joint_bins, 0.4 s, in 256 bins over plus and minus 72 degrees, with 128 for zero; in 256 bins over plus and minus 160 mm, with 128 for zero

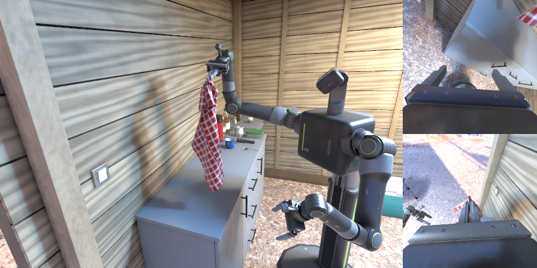R joints 93 50 77 74 -106 -7, 590 -287 716, 72 54 -43, 64 -76 12, 3. L joints 20 18 115 55 -101 10, 505 156 138, 27 -60 -75, -42 -78 47, 110. Torso joints 771. Camera 1047 769 830, -33 -88 -34, -93 37 -6

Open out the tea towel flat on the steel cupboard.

129 117 144 124 130 147 14 127 127 114 141 136 80 255 128
